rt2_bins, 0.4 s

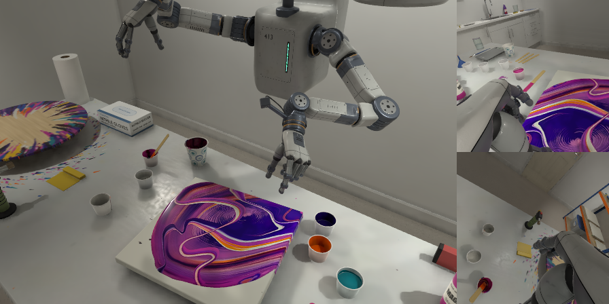R 483 -233 407, 0 0 -100, 97 -23 0, 96, tips 15 -12 123, 21 106 124, 4 106 125, -13 107 122, -28 104 102. L 499 261 151, 50 -15 -85, -56 -81 -19, 47, tips 15 -4 124, 15 -89 126, 6 -43 74, -10 -40 66, -22 -39 59. Camera 1089 591 683, -64 -53 -55, -63 78 -2

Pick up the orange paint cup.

0 128 128 128 128 128 128 0 128 128 128 128 128 128 128 128 128 128 128 128 128 128 128 137 202 113 113 150 172 131 128 128 128 128 128 128 128 128 128 128 128 128 128 128 128
